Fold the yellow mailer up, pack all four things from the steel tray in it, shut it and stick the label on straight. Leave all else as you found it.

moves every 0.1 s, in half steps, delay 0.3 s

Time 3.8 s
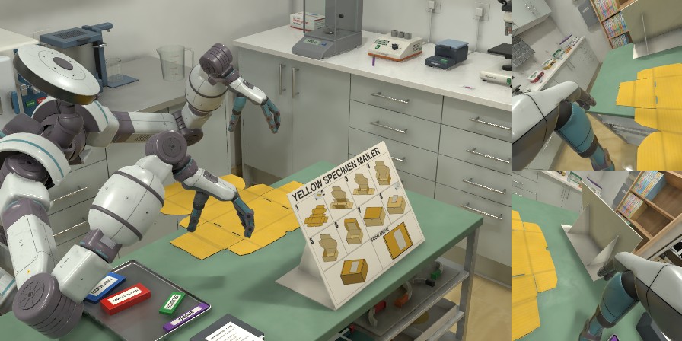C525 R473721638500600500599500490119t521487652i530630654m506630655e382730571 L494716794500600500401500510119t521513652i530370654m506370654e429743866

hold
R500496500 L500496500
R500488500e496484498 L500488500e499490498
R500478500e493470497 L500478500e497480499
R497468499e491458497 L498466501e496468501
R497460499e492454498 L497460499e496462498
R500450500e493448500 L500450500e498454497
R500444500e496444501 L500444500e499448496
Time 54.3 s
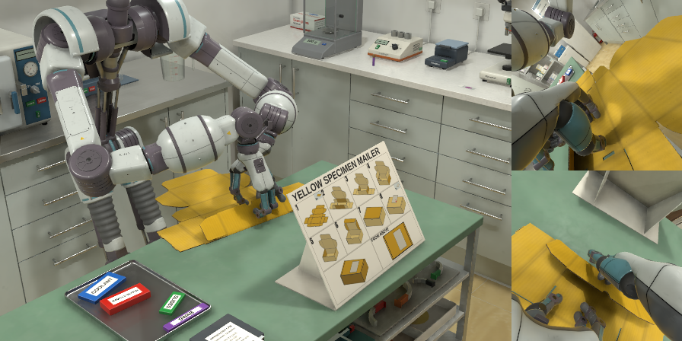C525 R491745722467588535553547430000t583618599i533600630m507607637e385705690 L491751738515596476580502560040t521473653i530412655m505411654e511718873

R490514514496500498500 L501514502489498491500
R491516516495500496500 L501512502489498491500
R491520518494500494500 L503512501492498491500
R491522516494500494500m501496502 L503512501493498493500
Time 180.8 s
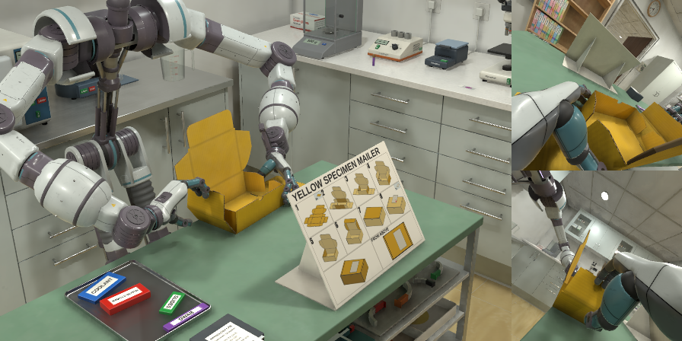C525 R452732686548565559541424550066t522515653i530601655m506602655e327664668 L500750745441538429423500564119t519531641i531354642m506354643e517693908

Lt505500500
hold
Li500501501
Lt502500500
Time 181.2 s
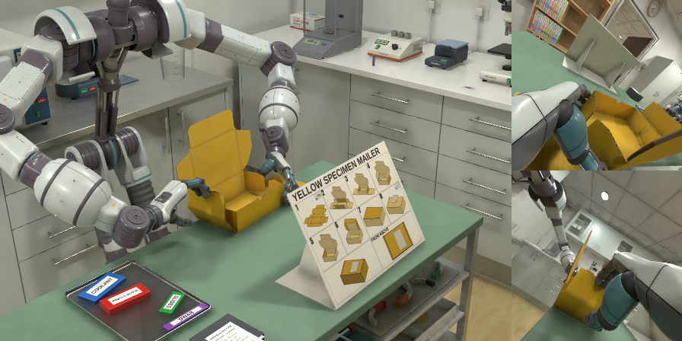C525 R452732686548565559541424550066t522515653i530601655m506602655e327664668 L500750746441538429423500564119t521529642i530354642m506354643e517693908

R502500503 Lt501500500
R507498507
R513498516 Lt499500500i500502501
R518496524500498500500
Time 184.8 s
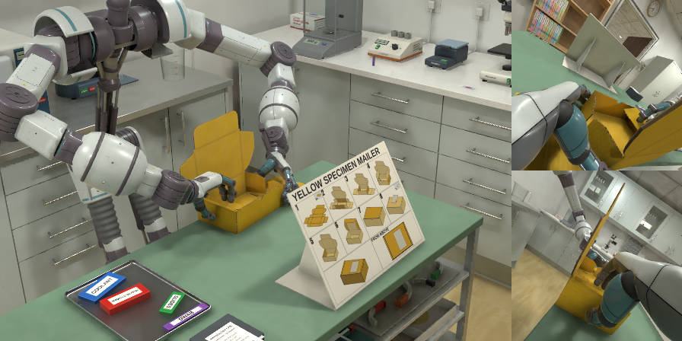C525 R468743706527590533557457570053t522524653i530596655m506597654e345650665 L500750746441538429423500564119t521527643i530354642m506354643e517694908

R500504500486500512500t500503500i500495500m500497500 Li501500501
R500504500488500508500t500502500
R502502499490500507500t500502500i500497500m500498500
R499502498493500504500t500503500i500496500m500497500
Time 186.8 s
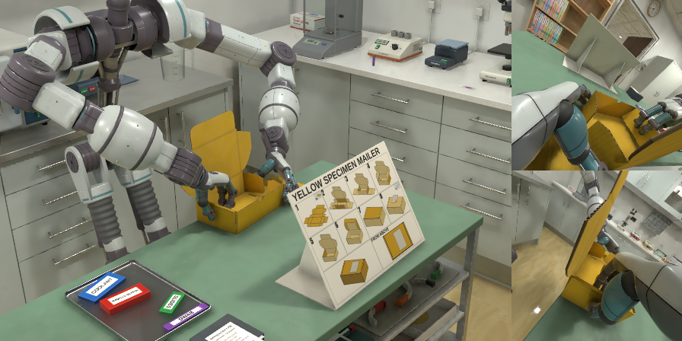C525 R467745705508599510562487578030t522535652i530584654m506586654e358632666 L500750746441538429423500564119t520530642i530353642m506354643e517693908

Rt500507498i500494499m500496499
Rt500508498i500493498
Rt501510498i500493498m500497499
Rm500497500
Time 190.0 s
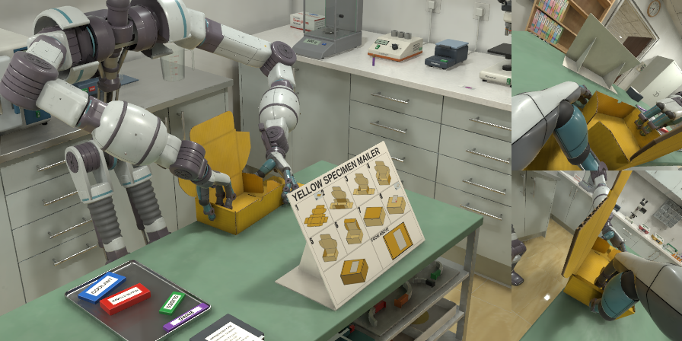C525 R466746703502600503561496579013t522543652i530576654m506577653e358632666 L500750746441538429423500564119t520530642i530354643m506354643e517693908

Rt502525491i499484495m500492498 Lt501502499
hold
Lt500503499
hold
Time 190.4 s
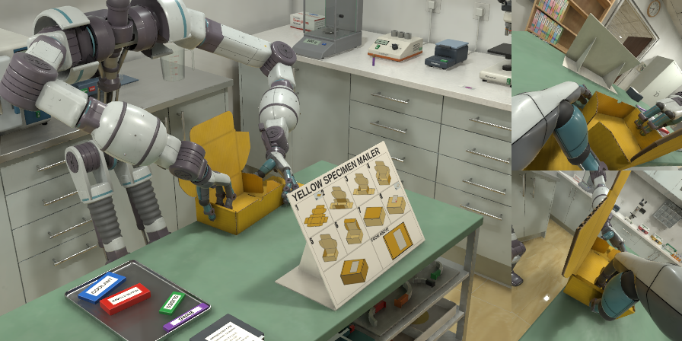C525 R467746703503600503561496579013t522543652i530575654m506576653e358632666 L500750746441538429423500564119t521528642i530353642m506353643e517693908

Lm499499500
hold
hold
hold
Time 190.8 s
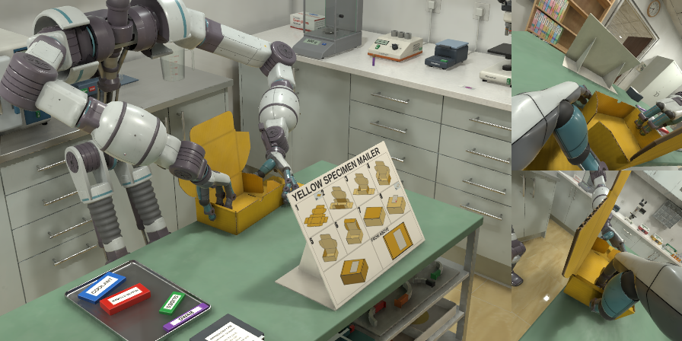C525 R466746703503600503561496579012t522543652i529575654m506575654e358632666 L500750746441538429423500564119t521531641i530353643m506353643e517693908

hold
hold
hold
hold
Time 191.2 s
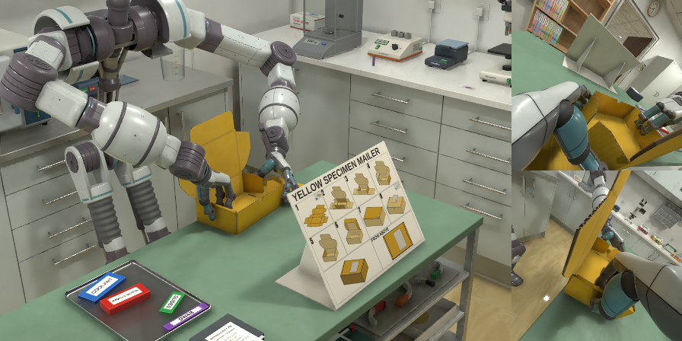C525 R466746703503600503561496579011t522543652i529574654m506575653e358632666 L500750746441538429423500564119t521531641i530353643m506352643e517693908

hold
hold
hold
hold
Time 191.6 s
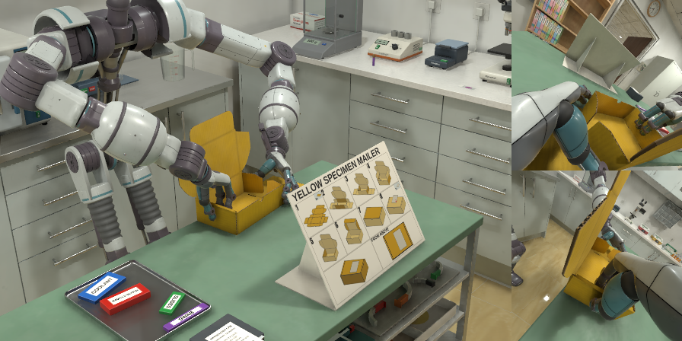C525 R466746703503600503561496579011t522544652i529574654m506575653e358632666 L500750746441538429423500564119t521531641i530353643m506352643e517693908

hold
hold
hold
hold
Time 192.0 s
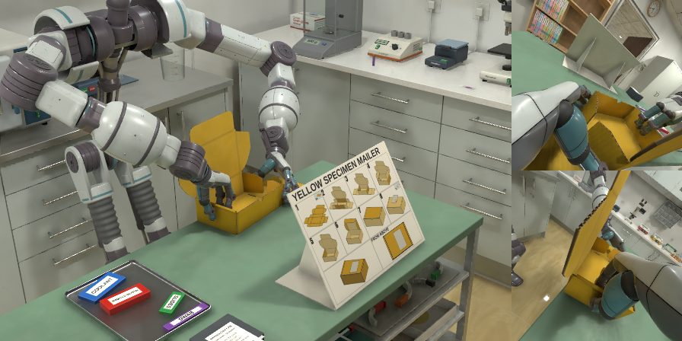C525 R466746703503600503561496579010t522544652i529574654m506575653e358632666 L500750746441538429423500564119t521531641i530353643m506352643e517693908

hold
hold
hold
hold
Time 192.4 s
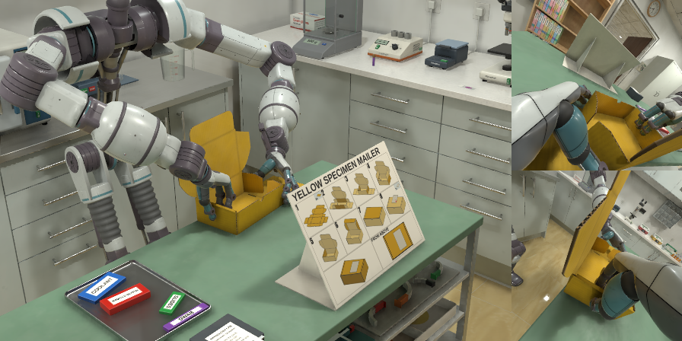C525 R466746703503600503561496579010t522544652i529574654m506575653e358632666 L500750746441538429423500564119t521531641i530353643m506352643e517693908

hold
hold
hold
hold
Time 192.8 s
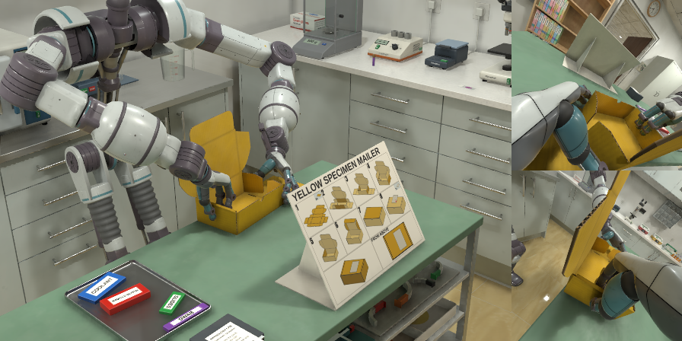C525 R466746703503600503561496579009t522544652i529573654m506574653e358632666 L500750746441538429423500564119t521531641i530353643m506352643e517693908

Rt502526490i500484494m501492496
hold
hold
hold
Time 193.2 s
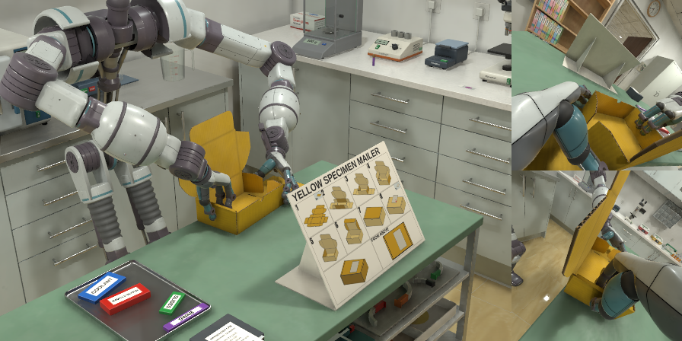C525 R466746703503600503561496579009t522545652i529573654m506574653e358632666 L500750746441538429423500564119t521531641i530353643m506352643e517693908

Lt501500500
hold
R500502500497500502500
R501506502493500504500e511496502
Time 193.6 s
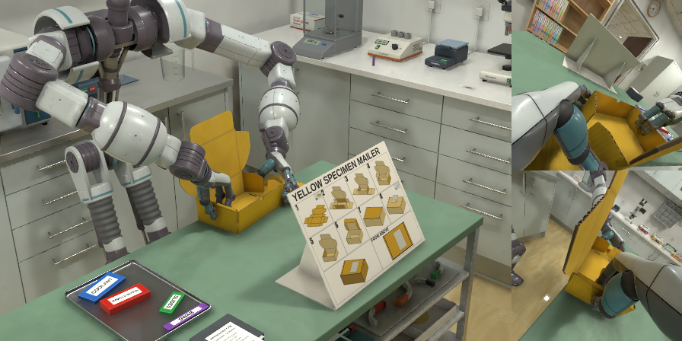C525 R467746703503600503561496579004t522548651i529572653m506573652e359632666 L500750746441538429423500564119t521531641i530353643m506352643e517693908

R501508502492500506500e511500502
R501508502494500506500e510502501 Le500500500
R500508500
hold
hold
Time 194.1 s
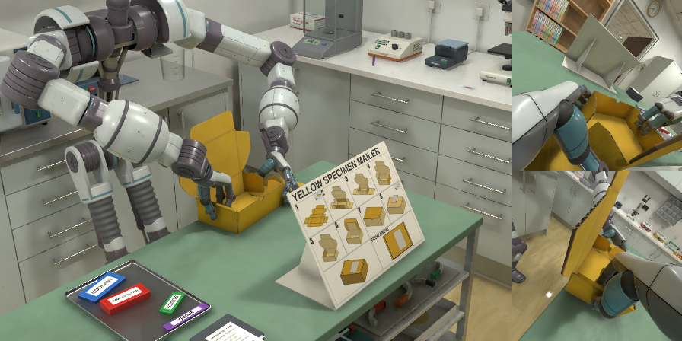C525 R467746703500600499561501579004t522548651i529571653m506573652e360631667 L500750746441538429423500564119t521531641i530353643m506352643e517693908

hold
R500504500
R500500500t503521492i500487496m500494499
Rt503519493i500488496
R501500502t502514495i500491497m500496499
R504500502t500505499i500497499m500499499
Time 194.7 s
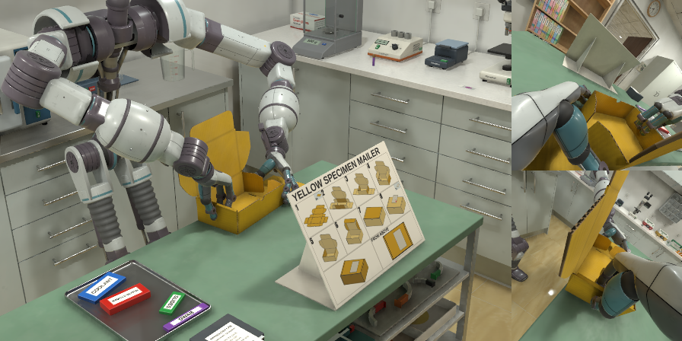C525 R467746703499600499561502579004t522548651i529571653m506573652e361631667 L500750746441538429423500564119t521531641i530353643m505352643e517693908

R504500502t500501500i500499500m500500499
R504500502i500500499
R504500502t500501499i500501500m500501500
Rm500501500
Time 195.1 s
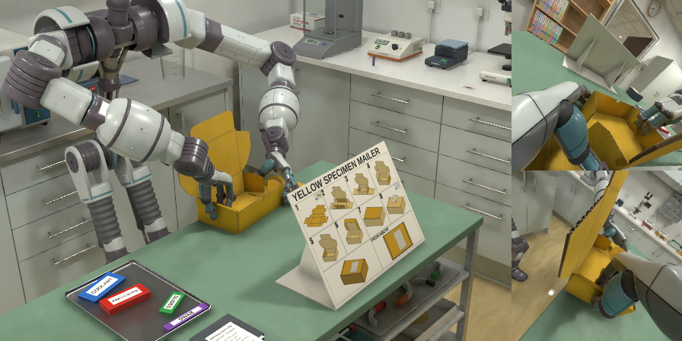C525 R467746703499600499561502579006t522546652i529571654m506573653e361631667 L500750746441538429423500564119t521531641i530353643m505352643e517693908

Rt500499499i500503500m500503500 Li500500499
Rt500498499i500504500m500504500
Rt500498499
Rt500498500i500501500m500501500
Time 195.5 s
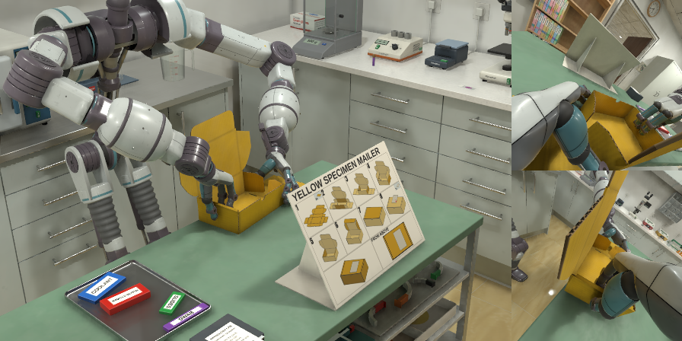C525 R468746704499600498561502579010t521544652i529573654m506574652e362631667 L500750746441538429423500564119t521531641i530353642m505352643e517693908

R500498500t500495500i500502500m500502500
R500496500t500492501i500506500m500505501
R501492497t500493502i500506501m500505502
R501488497t500491502i500508501m500508502
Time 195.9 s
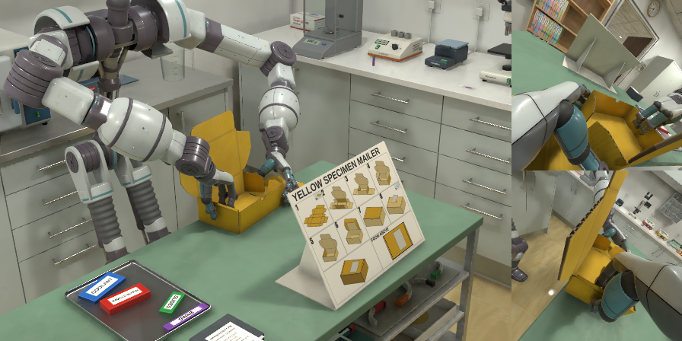C525 R468746704499600498561502579015t521542651i529577654m506577652e362631667 L500750746441538429423500564119t521531641i530353642m505352643e517693908

R502480496t500495501i500504501m500505501
R503472498501498502500t500493500i500506500m500506500 Lt500501500
R504462499505496504500t500498500i500501500m500501500
R507454500507496507500t500496500i500503500m500503500
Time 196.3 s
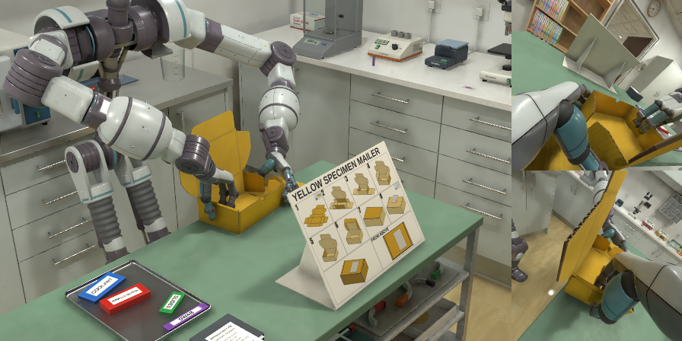C525 R468744703499600498561502579033t521532653i529585654m506585655e361630667 L500750746441538429423500564119t521531641i530353642m505352643e517693908

R507454500507496507500t500498500 Lt500499500
R509462503507496507500t500495500i500505500m500505500 Lt500499500
R513478508507498507500t500498500i500502500m500502500
R521492517507500507500t500496500i500504500m500504500
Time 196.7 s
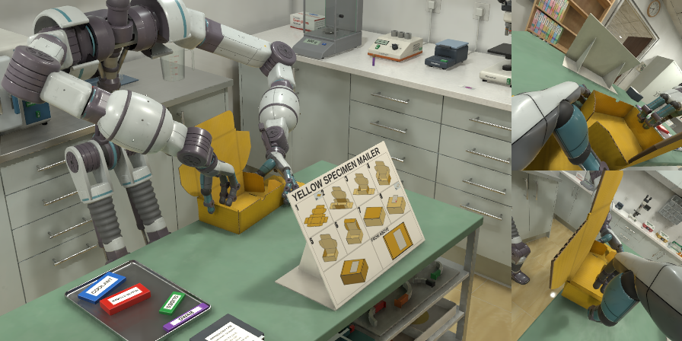C525 R469734703495600502559501581042t521527653i530589655m506589655e361627667 L500750746441538429423500564119t521532641i530353642m505352643e517693908

R522500519506500506500t500496500i500504500m500504500 Li500500501
hold
hold
R498500501
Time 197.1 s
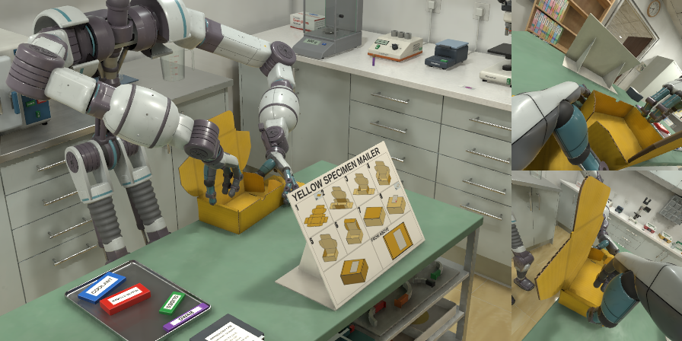C525 R472731706491599506558500581049t521523653i530593655m506593655e366627668 L500750746441538429423500564119t521531641i530353641m505352643e517693908

hold
hold
hold
R517504518503500505500t501497500i500503500m500502500
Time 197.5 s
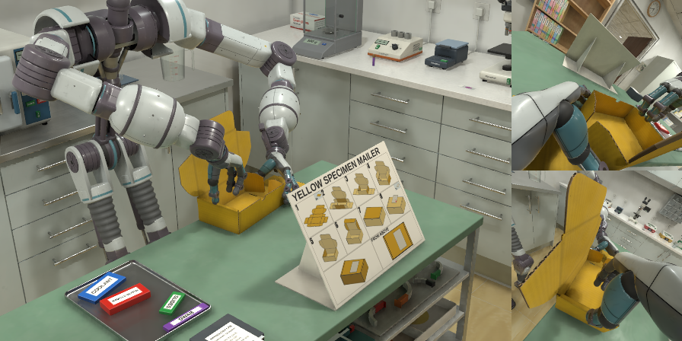C525 R472732707490599507558500581054t521521653i530595655m506596655e367627668 L500750746441538429423500564119t521531641i530353642m505352643e517693908

R532506537507502507500t501499500i500501500m500501500
R539508544507502507500t500496500i500504500m500504500
R534510537506502506500t500499500i500501500m500501500
R525514527t500496500i500504500m500503500
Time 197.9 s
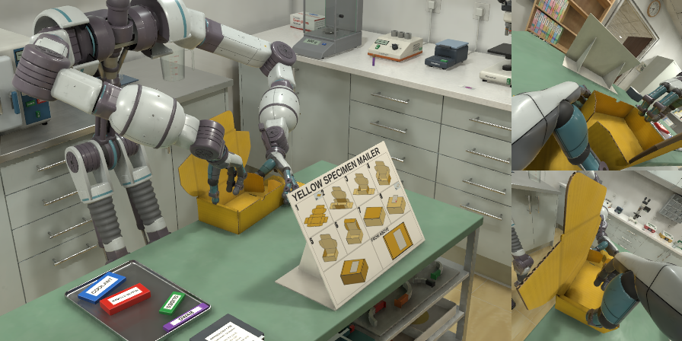C525 R474732709489599509558499581057t521520653i530597655m506597655e371628669 L500750746441538429423500564119t521531641i530353642m505352643e517693908

R514524517t500499500i500501500m500501500
R511534512t500497500i500503500m500503500
R509544511t500499500i500501500m500501500
R508548509t500497500i500502500m500502500
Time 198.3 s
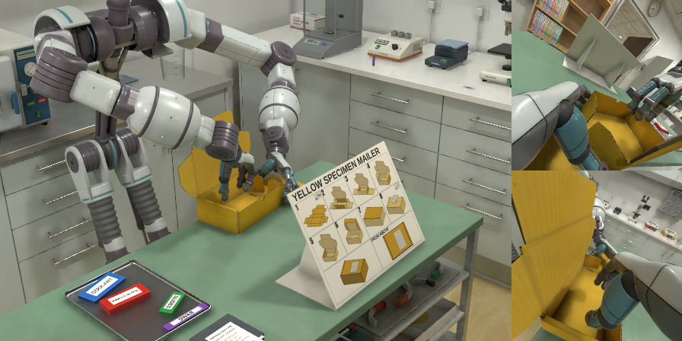C525 R480734716485598512559499581063t521517653i530600655m506600655e378631670 L500750746441538429423500564119t521531641i530353642m505352643e517693908

R504550507t500498500i500501500
R504544507t500498500i500502500m500502500
R502540506
R501532502t500499500
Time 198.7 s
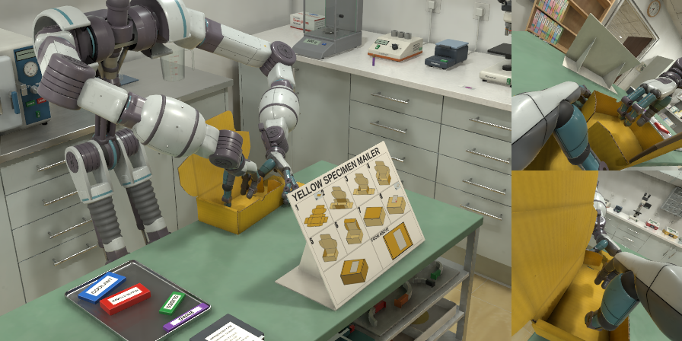C525 R482743718485598513559499581067t521515653i530601655m506602655e382637671 L500750746441538429423500564119t521531641i530353642m505352643e517693908

R502528499 Lt500502499i500499498m500498498
R502520499 Lt500504498i500497497m500497497
R500514500 Lt500502499i500499499m500499499
R499514498 L503500501t500504497i500496497m500496497
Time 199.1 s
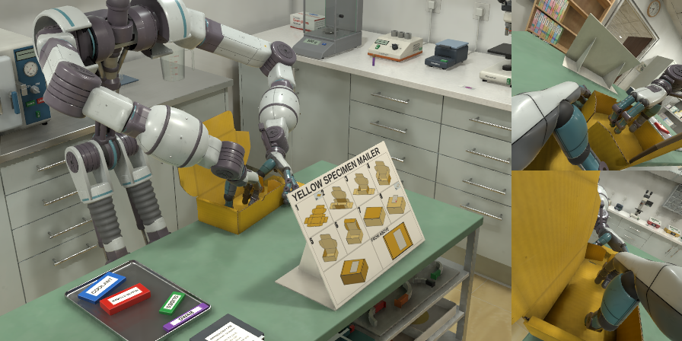C525 R482751719485598513559498581069t521513653i530603655m506603655e384641672 L500750746441538429423500564119t521531641i530353642m505352643e517693908

Rm499502501 L504500502t501502498m500497498
L504500502t501503496i500494495m500494495
Rm498503501 L505498504t500501498i500498498m500499498
Rm498503502 L513494513499500498500t500501497i500498498m500498498
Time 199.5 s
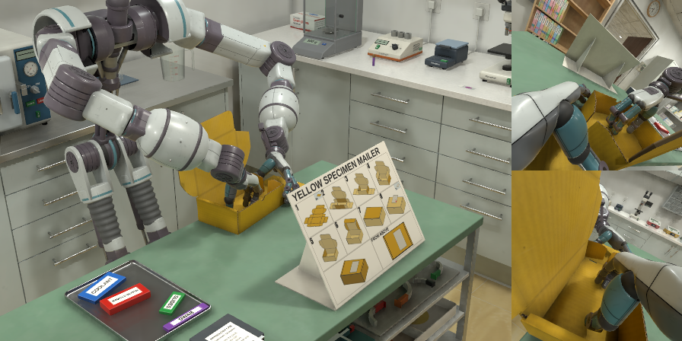C525 R483752719486598513559498581069t521513653i530603655m507602654e384642672 L500750746441538429423500564119t521536638i530349639m505349640e517693908

Rt501499500 L521488524498500497500t500500499i499500500m501500500
Rm498504502 L527484537498502497500
L533480545498502497500m500501501
L536480550498502497500t500499501i500501500m500501500
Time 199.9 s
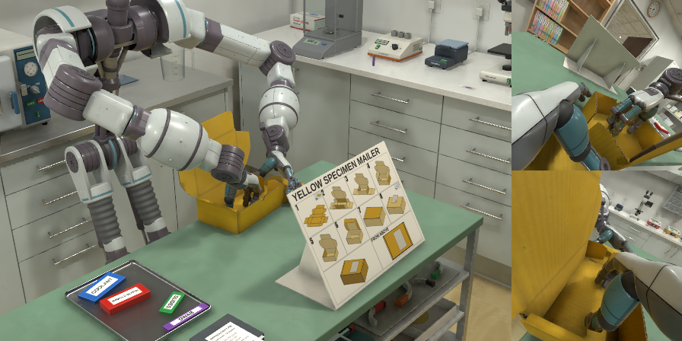C525 R483752719486598513559498581069t521513653i530603655m507602654e384642672 L502749748441538429423501564119t521539635i530346636m505345637e515693912

Rm498505502 L536480553497504495500
L529480548494506492500t500497504i500504503m500503503
L526482543491508487500t500495506i500504505m500505505
Rm497506502 L523482538489510481500t500492506i500507506m500508507
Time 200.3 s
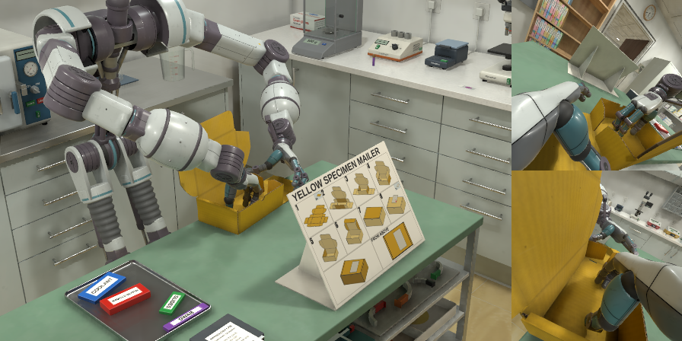C525 R483752719487598513558497581069t521513653i530603655m506602654e384642672 L508745758441539429424504565119t521538635i529347636m506346637e507696923

L521482539487512477500t500490506i500508507m500509507
L518480538487514473500t500492505i500510508m500510508
Rm498506502 L517482537487516473500i500511507m500510507
L515482533486516471500t500498502i501511507m500511507
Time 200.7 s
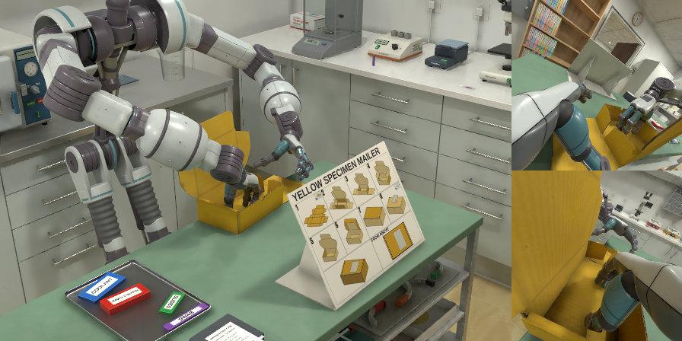C525 R483752719487598513558497581069t521513653i530603655m506602654e384642671 L513741767441542431430516569119t521531642i529353642m506353643e495704930

L514486532484516472500t500497501m500506503
L509490528485516474500t500495503i500507504m500506503
Rm499507503 L507494524485516474500t500492504i500508503m500506501
L502496521487516473500t500491505i500510502m500509501
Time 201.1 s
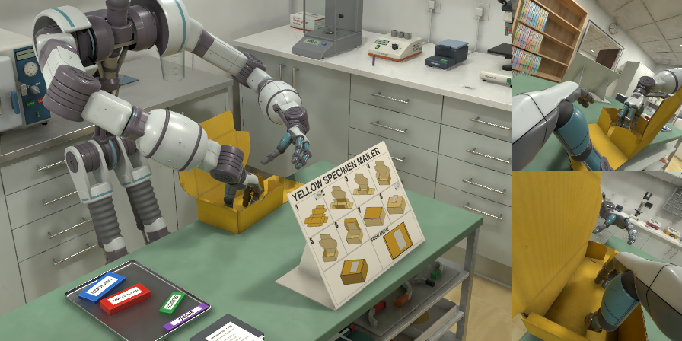C525 R483752719487598513559497581070t522513653i530603655m505603654e383642671 L516737775443547432442536573119t521524647i530365651m506366653e485713933

L501502519487516473500t500490504i500510501m500510500
Rm499507502 L499504517488516474500t500489503i500509500m500510500
L499506517488516474500t500489501i500503499m500505500
Rt499500500 L499508517487516473500t500492500i500504500m500505500e488520486
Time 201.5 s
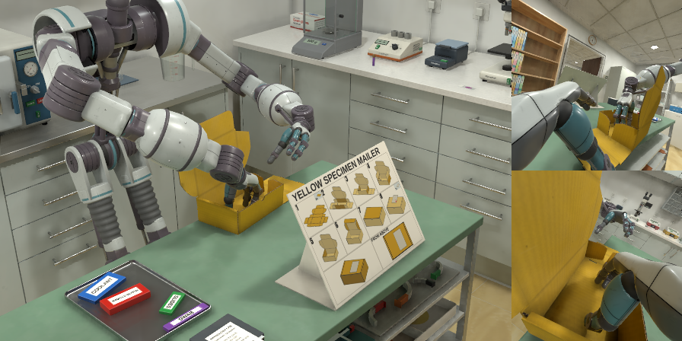C525 R483752719487598513559497581070t522512653i530603655m506603655e383643671 L517736780446551433459553574119t521515651i530377655m506375654e479720931

L497512517487516473500t500492499i500505500m500505500
L496512515487516473500t500492500i500506500m500505500
L496514512488516474500t500495500i500505500m500505500
Rm499507501 L496516512488516474500t500494500i500505500m500505500
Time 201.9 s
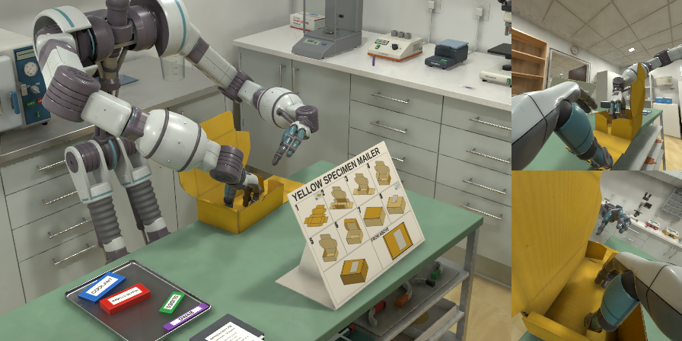C525 R483752719488598513559496581070t522512653i530603655m506603655e383643671 L516738784449555434479566572097t521502653i530384655m506384654e475725928

L498518511488514474500t500495500i500505500m500505500
L500518507489514476500t500495500i500505500m500505500
L499518503489514476500t500495500i500505500m499505500e506508484
L498522501490512478500t500496500i500505500m499505500
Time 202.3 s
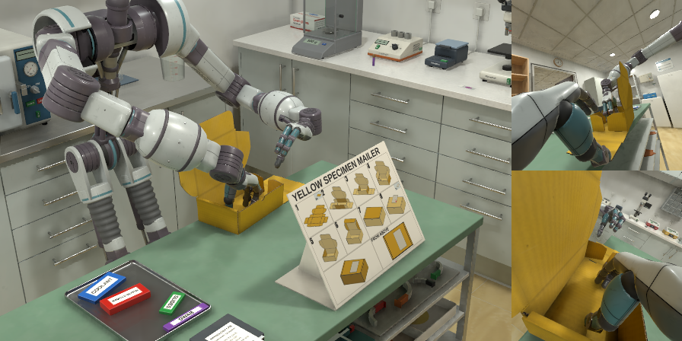C525 R483752719487598513559497581070t521512653i530603655m506603655e383642671 L515740788453558433499575566082t521493653i530391655m506390654e473729925

L497532499492510481500t500496500m500505500
Rm498507502 L498536497494510484500m500501500
L498540497494510484500t500501500m500501500
Rt500501500 L499536498494508487500t500499500i500501500
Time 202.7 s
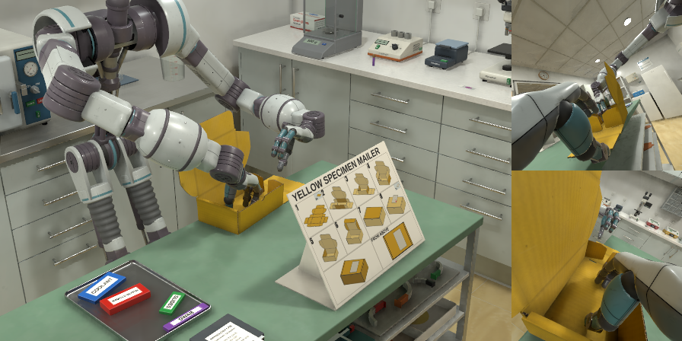C525 R483752719487598513559497581070t521512653i530603655m506603654e383642671 L515745789458560432517579559070t521488653i530398655m505396654e473732921

L499530498495506489500t500495500i500504500m500502500
L501516497497504492500t500498500i500501500m500501500
Li500499500
hold
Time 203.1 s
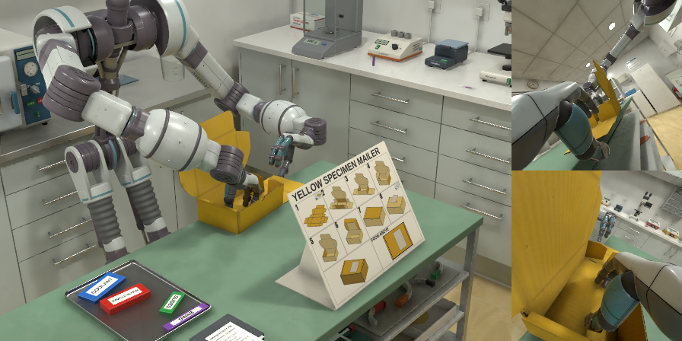C525 R483752719487598513559497581070t521513653i530603655m506603654e383642671 L514752788460561432528579554067t521487653i530399655m506398654e472735918

Rt501501500
hold
Rm499507502
hold
L504504499
hold
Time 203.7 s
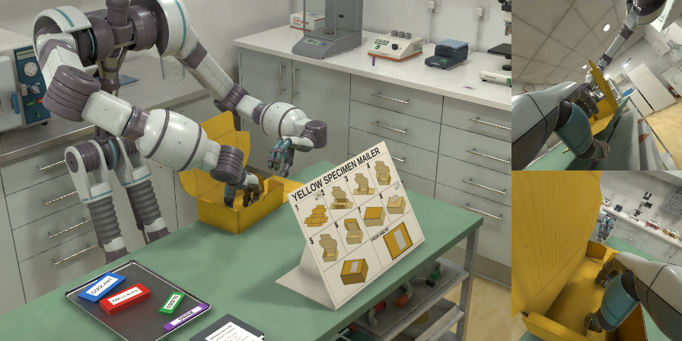C525 R483752719487598513559497581070t522513653i530603655m506603654e383642671 L514753788460562432531579553065t521485653i530399655m506399654e472735917

hold
L503502498
hold
hold
Rt500500501 L498502494
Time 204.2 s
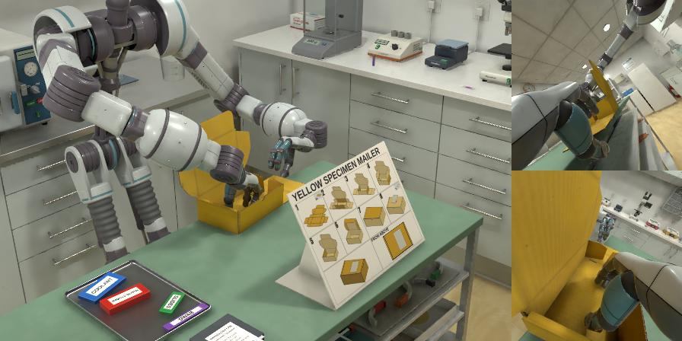C525 R483752719487598513559497581070t522513653i530603655m506603654e383642671 L514753788460562432531579553065t521485653i530399655m506399654e472735917

L495502489
L489500481
Rt500499500 L485500474
L481500472e500504493
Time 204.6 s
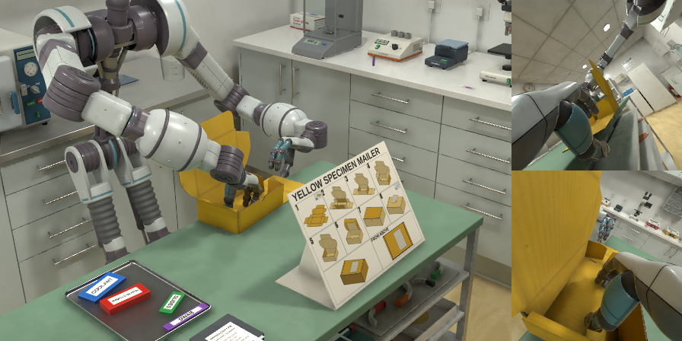C525 R483752719487598513559497581070t522513654i530603655m506603654e383642671 L513753787460562432531579553065t521485653i530399655m506399654e472735916

L482500473
Rt499499499 L487500477
Rm498507502 L492498484
L496492491
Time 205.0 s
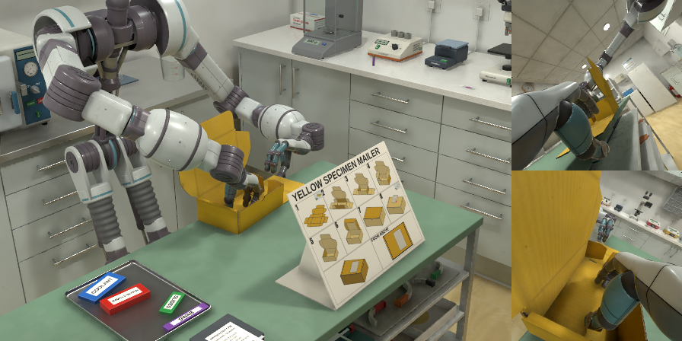C525 R483752719487598513559497581070t522513654i530603655m506603654e383642671 L510753782460562432531579553065t521485653i530399655m506399654e472736915

L499486496
L501478497
L502474499
L502472499
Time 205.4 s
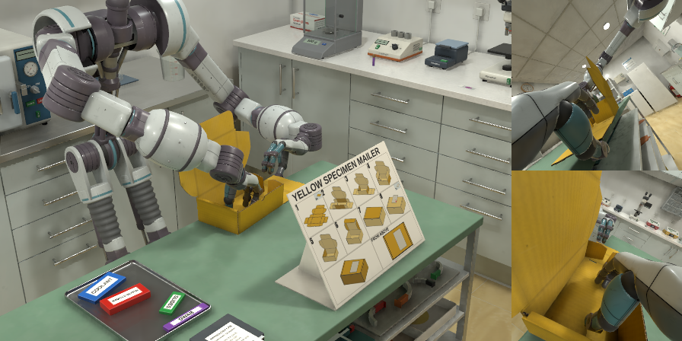C525 R483752719487598513559497581071t521512653i530603655m506603654e383643671 L508751780460562432531579553065t521485653i530399655m506399654e472737914

L502472499
L501470497
Rt501501500 L499472496
L499474496
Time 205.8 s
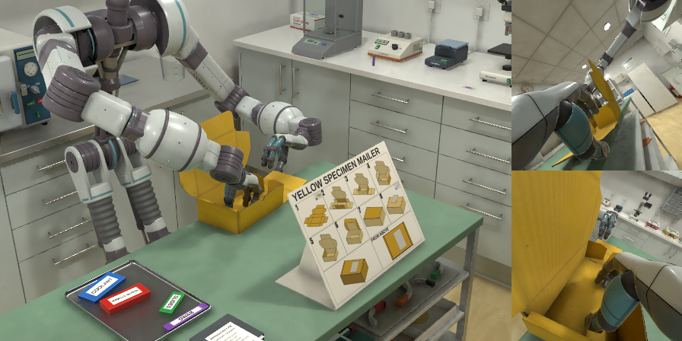C525 R483752719487598513559497581071t521512653i530603655m506603654e383643671 L508746779461562432531579553066t521485653i530399655m506399654e473735915

L501474494e511490505
L501476494e512490507
L498478494
Rm499507502 L496480493
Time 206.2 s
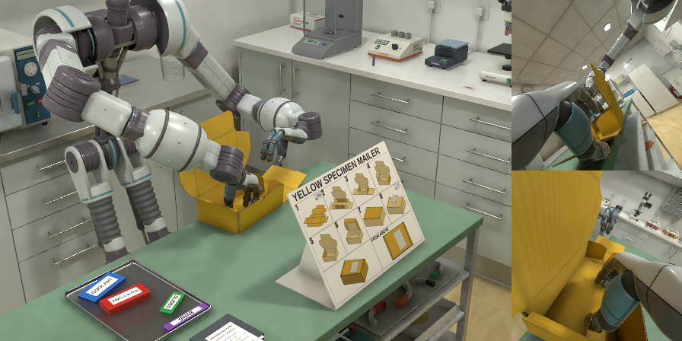C525 R483752719487598513559497581070t522513653i530603655m506603655e383643671 L508739779461562432531579553066t521486653i530399655m506399654e475734916

L496476491
L495474489
L492470488
L491470487
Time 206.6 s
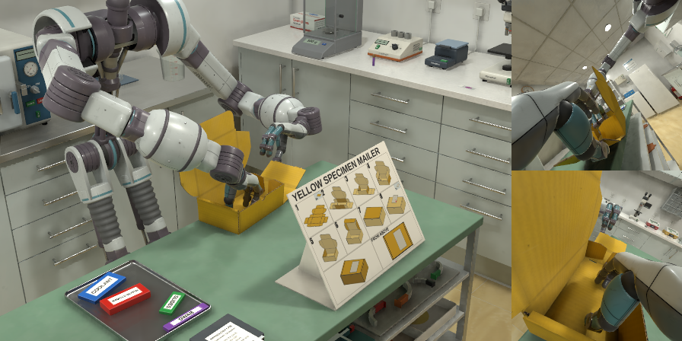C525 R483752719488598513559497581070t522513653i530603655m506604655e383643671 L507735778460562432531579553067t521486653i530399655m506399654e476733916

R498514501m499506502 L492470484
L493476486
L496482491t500498500
L498492497t500497500
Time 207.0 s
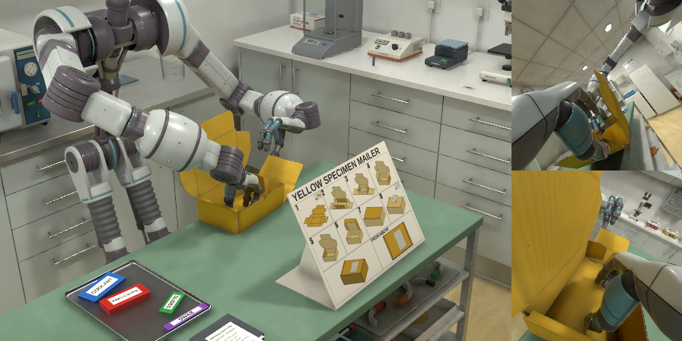C525 R483752719488598513559496581070t522513653i530603655m506604655e383643671 L505729775460562432531579553067t521487653i530399655m506399654e478732915

Rm500505501
Lt500497500
hold
Lt501497500
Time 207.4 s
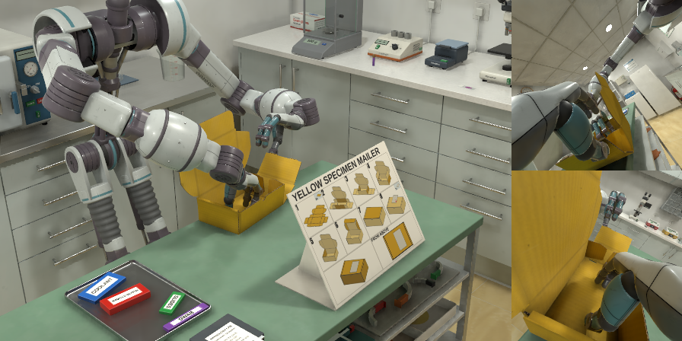C525 R483752719488598513559497581070t522513653i530603655m506604654e383643671 L504727774460562432531579553067t521486653i530399655m506399654e479732915

L501498497
Rt499500501 L497494492
Rm499504502 L494486487t501497500
L489480483e512494497
Rt499499500 L487476480
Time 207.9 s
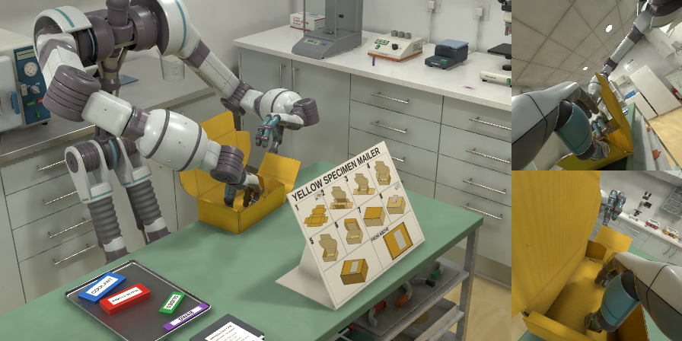C525 R483752719487598513559497581070t522513653i530603655m506604654e383642671 L504726773460562432531579553066t521486653i530399655m506399654e479732915

L484476477
L485476474t500498500
Rm499504502 L485480474
Rt499499499 L483482475
